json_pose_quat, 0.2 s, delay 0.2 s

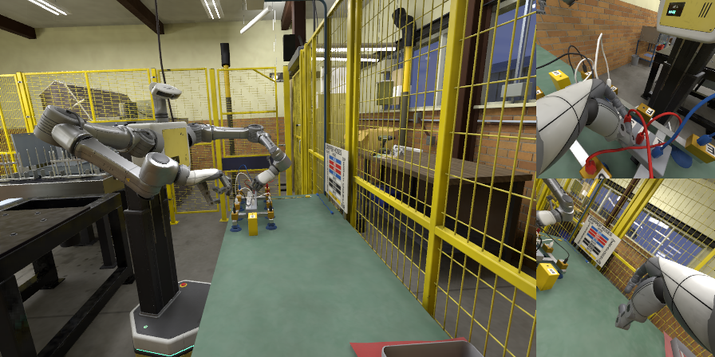R 581 -471 1112, 36 31 -88, 67 57 48, 12, tips 16 30 123, 18 71 124, 7 47 81, -11 43 72. L 480 152 970, -60 23 -77, 32 95 3, 3, tips 17 -36 122, 19 -61 123, 7 -48 67, -11 -46 60. Base. Camera 944 -1265 1369, -25 94 -22, 97 24 -4
{"right": {"position": [0.581, -0.471, 1.112], "rotation": [0.102, 0.406, 0.880, 0.225], "gripper": 0.012, "thumb": [0.016, 0.030, 0.123], "index": [0.018, 0.071, 0.124], "middle": [0.007, 0.047, 0.081], "ring": [-0.011, 0.043, 0.072]}, "left": {"position": [0.480, 0.152, 0.970], "rotation": [0.331, -0.150, -0.929, -0.068], "gripper": 0.003, "thumb": [0.017, -0.036, 0.122], "index": [0.019, -0.061, 0.123], "middle": [0.007, -0.048, 0.067], "ring": [-0.011, -0.046, 0.060]}, "base": [0.000, 0.000, 0.000]}

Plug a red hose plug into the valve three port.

{"right": {"gripper": 0.013}, "left": {"position": [0.479, 0.152, 0.958], "rotation": [0.345, -0.165, -0.922, -0.068], "gripper": 0.000, "thumb": [0.017, -0.042, 0.120], "index": [0.020, -0.056, 0.121], "middle": [0.007, -0.048, 0.068], "ring": [-0.011, -0.046, 0.061]}}
